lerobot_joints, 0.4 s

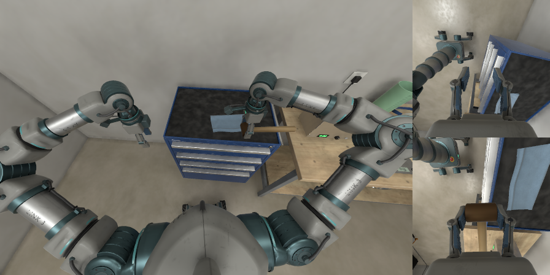R joints 140 46 -116 110 -57 90 -31, 410 -209 162, -1 0 -100, 100 -4 -1, 58. L joints 131 50 -102 113 -61 97 -28, 397 210 169, 0 0 -100, 100 0 0, 50. Torso joints 359. Base. Camera 78 -8 648, 53 -5 -85, -9 -100 0
{"right_j1.pos": 139.6, "right_j2.pos": 45.7, "right_j3.pos": -115.7, "right_j4.pos": 110.1, "right_j5.pos": -56.7, "right_j6.pos": 89.9, "right_j7.pos": -31.0, "right_grip.pos": 60, "left_j1.pos": 130.7, "left_j2.pos": 49.7, "left_j3.pos": -101.7, "left_j4.pos": 112.7, "left_j5.pos": -60.8, "left_j6.pos": 97.2, "left_j7.pos": -27.6, "left_grip.pos": 52, "t1.pos": 358.7, "forward.pos": 0.0, "left.pos": 0.0, "turn_left.pos": 0.0}

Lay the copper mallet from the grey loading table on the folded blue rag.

{"right_j1.pos": 131.2, "right_j2.pos": 35.9, "right_j3.pos": -116.4, "right_j4.pos": 96.7, "right_j5.pos": -59.6, "right_j6.pos": 86.1, "right_j7.pos": -35.6, "right_grip.pos": 50, "left_j1.pos": 130.7, "left_j2.pos": 49.8, "left_j3.pos": -101.7, "left_j4.pos": 112.9, "left_j5.pos": -60.8, "left_j6.pos": 97.1, "left_j7.pos": -27.5, "left_grip.pos": 52, "t1.pos": 359.6, "forward.pos": 0.0, "left.pos": 0.0, "turn_left.pos": 0.0}
